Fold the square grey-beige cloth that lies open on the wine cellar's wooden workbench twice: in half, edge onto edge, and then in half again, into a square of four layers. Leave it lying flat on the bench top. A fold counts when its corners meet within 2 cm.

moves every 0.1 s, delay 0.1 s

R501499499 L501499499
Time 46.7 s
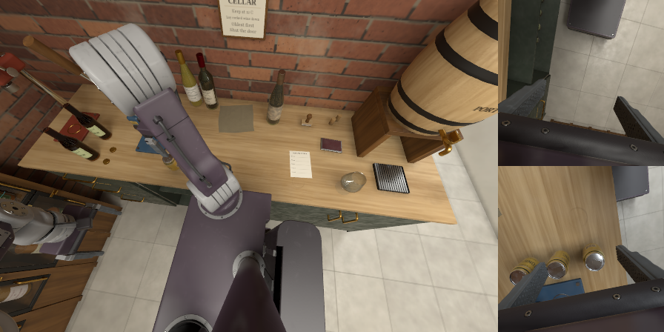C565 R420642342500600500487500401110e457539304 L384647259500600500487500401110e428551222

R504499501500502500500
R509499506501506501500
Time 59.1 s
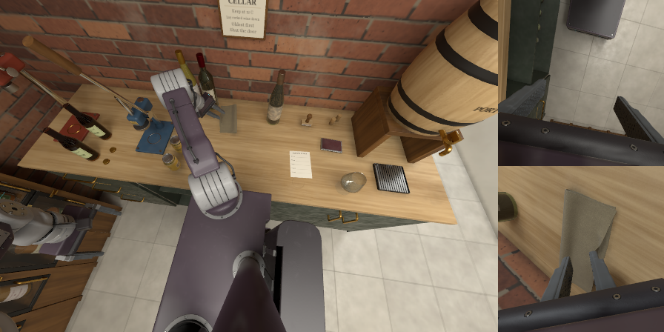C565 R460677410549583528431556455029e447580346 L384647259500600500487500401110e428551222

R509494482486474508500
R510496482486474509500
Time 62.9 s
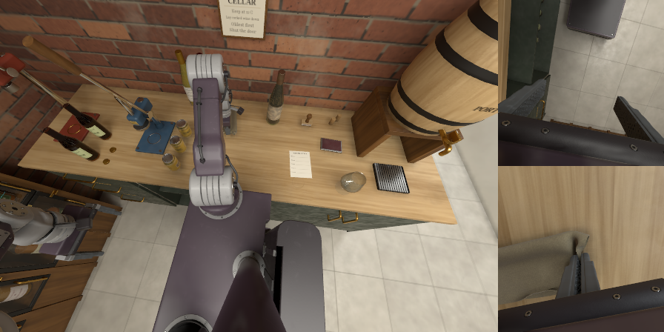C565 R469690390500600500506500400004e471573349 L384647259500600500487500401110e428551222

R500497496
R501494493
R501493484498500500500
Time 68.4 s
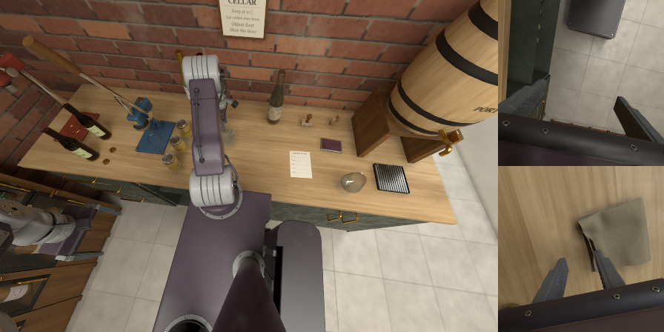C565 R465684396500600500492500400044e469574349 L384647259500600500487500401110e428551222

R532502492500500499500
R520509499
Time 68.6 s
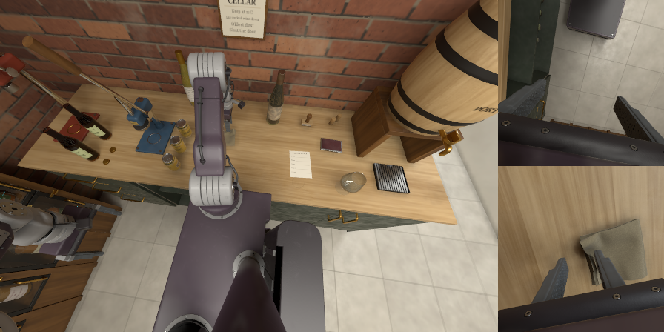C565 R472683395499600500492500400044e473571348 L384647259500600500487500401110e428551222

R508512506
R502511508
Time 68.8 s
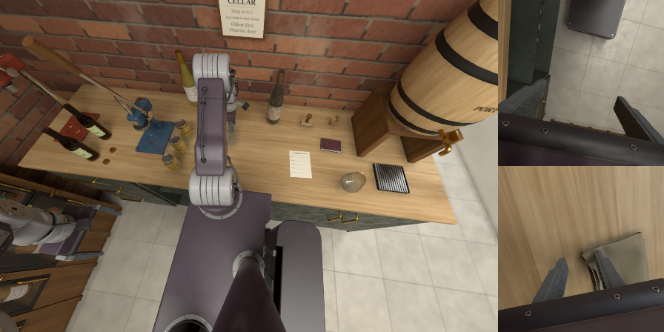C565 R475686395500600500492500400044e475572349 L384647259500600500487500401110e427551222

R500507506
R500503502
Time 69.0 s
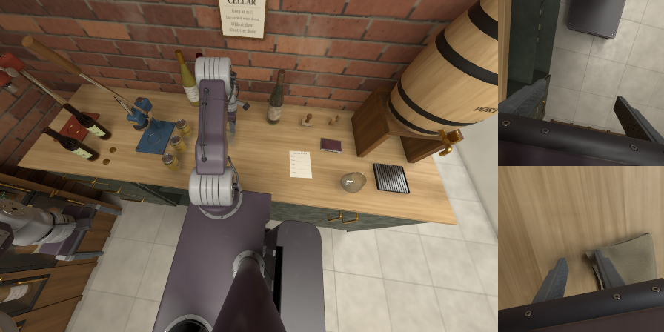C565 R476688397500600499492499400044e476575350 L384647259500600500487500401110e428551221

hold
hold
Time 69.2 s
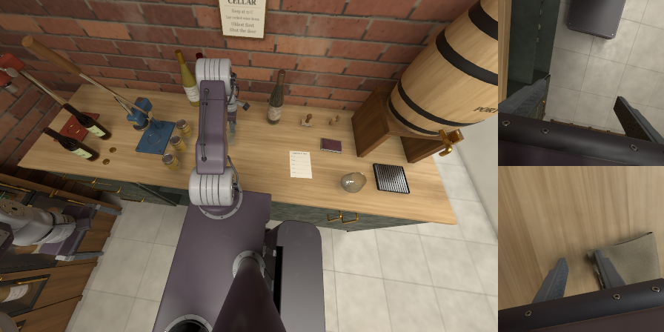C565 R476689397500600499492499400044e476576351 L384647259500600500487500401110e428551221

hold
hold
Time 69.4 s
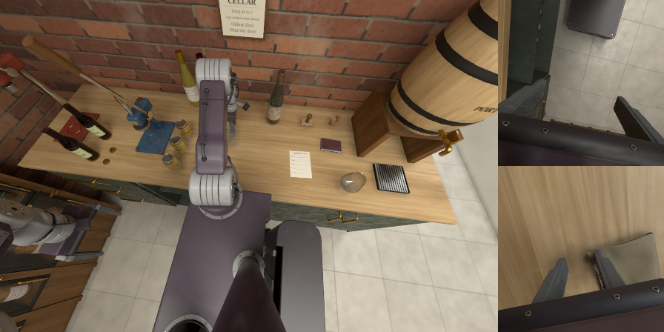C565 R476689397500600500492500400044e475576351 L384647259500600500487500401110e428551222

R499489498
R498476496499500500520
R494463490498500501500
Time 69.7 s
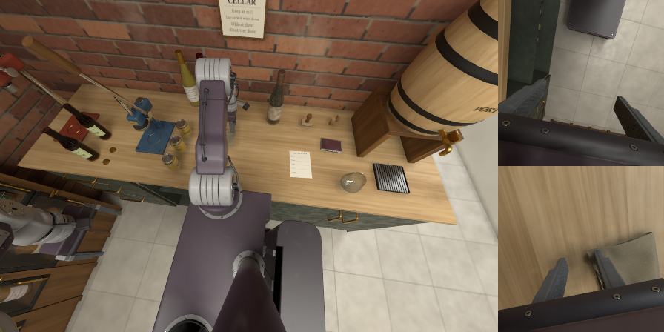C565 R476687397500600500492500400044e475575350 L384647259500600500487500401110e428551221

R489455484498500501540
R484454477498500500532
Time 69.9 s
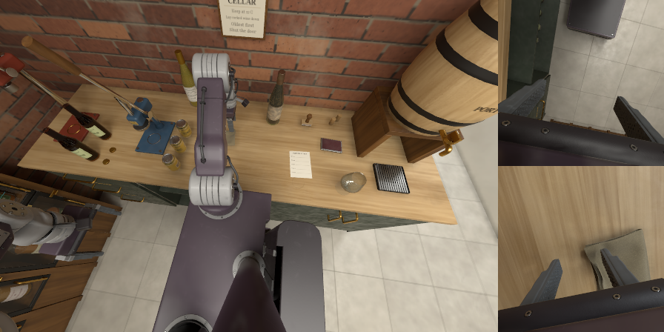C565 R475680395500600499492499400064e475570347 L384647258500600500487500401110e428551221

R481458474497500500518
R483468477
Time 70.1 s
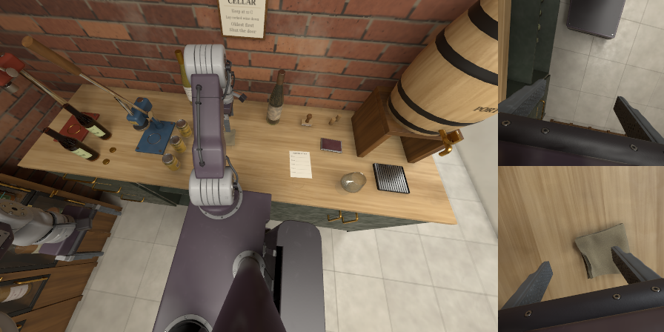C565 R471670391500600498492498400096e473562342 L384647259500600500487500401110e428551222

R488479482498500501500
R494490490
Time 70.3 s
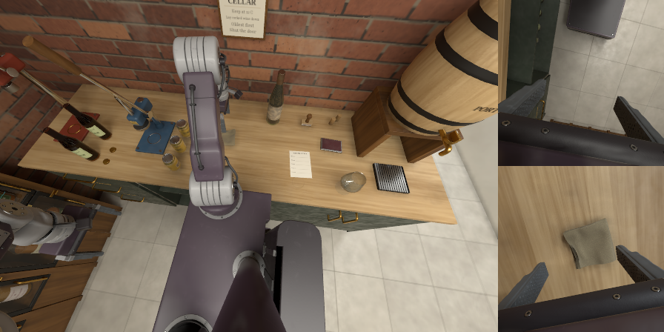C565 R468663387500600497492497400110e472557338 L384647259500600500487500401110e428551222

R498496496
hold
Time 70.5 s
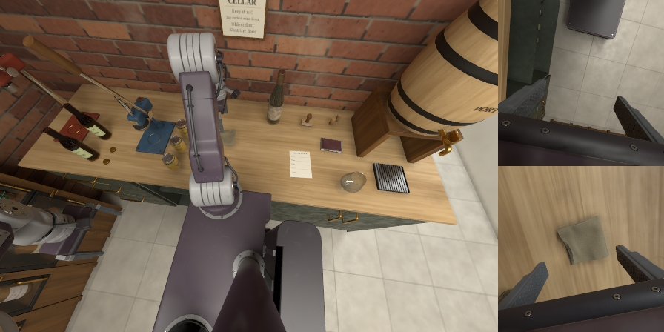C565 R466661384499600496492496400110e471555336 L384647259500600500487500401110e428551222

hold
hold
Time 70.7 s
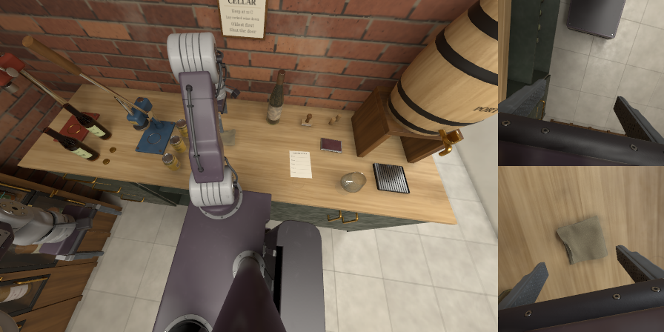C565 R466661384499600495492495400110e471555335 L384647259500600500487500401110e428551222

hold
hold
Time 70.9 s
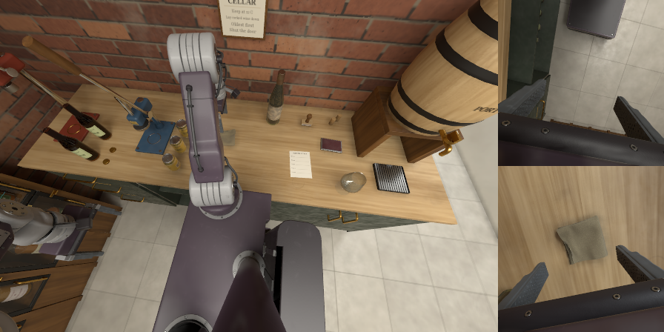C565 R466661384499600495492495400110e471555335 L384647259500600500487500401110e428551222

hold
hold
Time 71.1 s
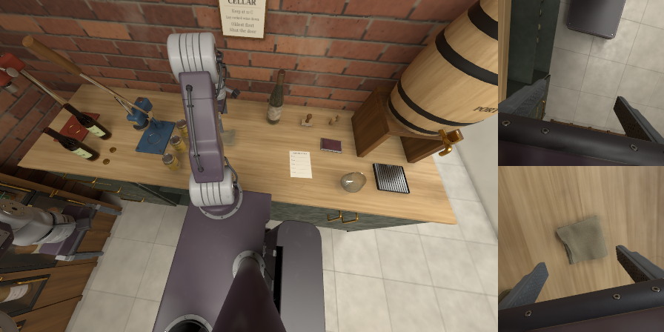C565 R466661384499600495492495400110e471555336 L384647259500600500487500401110e428551222

hold
hold
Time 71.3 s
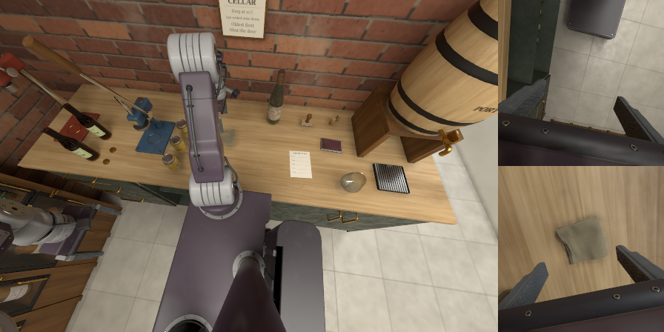C565 R466661384499600495492495400110e471555336 L384647259500600500487500401110e428551222

hold
hold
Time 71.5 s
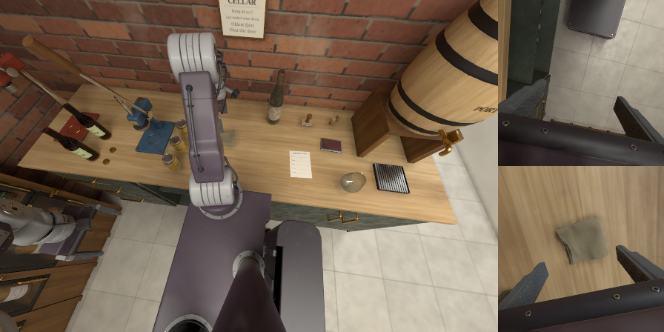C565 R466661384499600495492495400110e471555336 L384647259500600500487500401110e428551222

hold
hold
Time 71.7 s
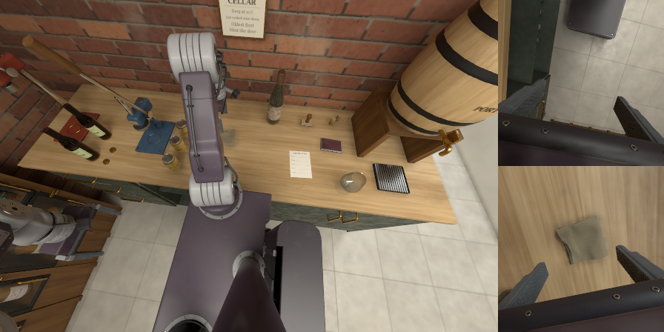C565 R466661384499600495492495400110e471555336 L384647259500600500487500401110e428551222

done
